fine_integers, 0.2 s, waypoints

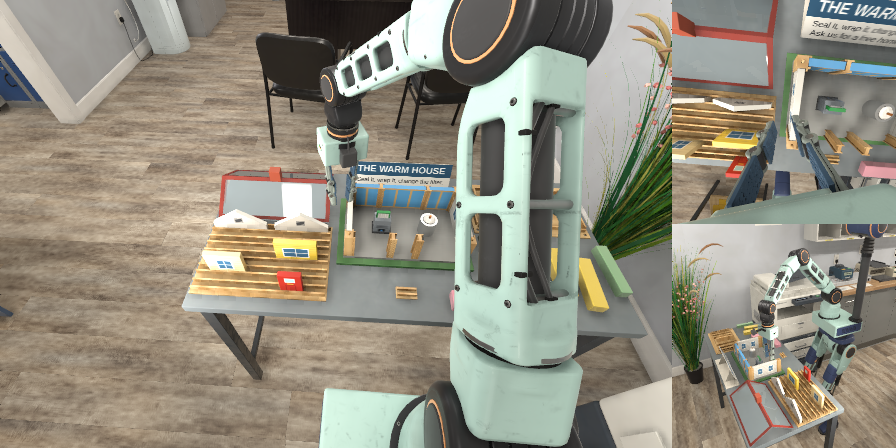R 545 169 161, 0 0 -100, 36 -93 0, 28. Base. Camera -4 141 729, 63 5 -78, 7 -100 0
54530,16914,16107,-30840,-5797,55,2820,0,0,0

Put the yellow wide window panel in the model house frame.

53091,18712,16107,-30293,-8200,60,2819,-10,11,1
